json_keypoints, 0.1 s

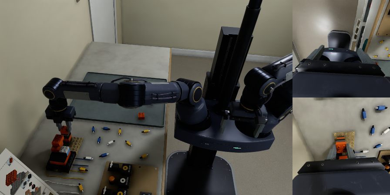R 246 -726 95, 0 0 -100, -2 100 0, 31. L 308 -21 264, 0 0 -100, 0 -100 0, 110. Base. Camera 945 -304 906, -77 -7 -64, -12 99 4
{"right": {"points": [246.3, -726.6, 214.7, 246.5, -751.6, 94.6, 245.7, -701.0, 94.7]}, "left": {"points": [308.6, -21.0, 384.0, 308.4, -85.8, 263.9, 308.4, 44.2, 264.1]}, "base": [0.0, 0.0, 0.000]}

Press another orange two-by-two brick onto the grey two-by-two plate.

{"right": {"points": [246.5, -726.9, 213.5, 246.5, -736.6, 93.4, 246.1, -716.6, 93.5]}, "left": {"points": [308.3, -20.8, 384.0, 308.3, -85.7, 264.0, 308.3, 44.3, 264.0]}}
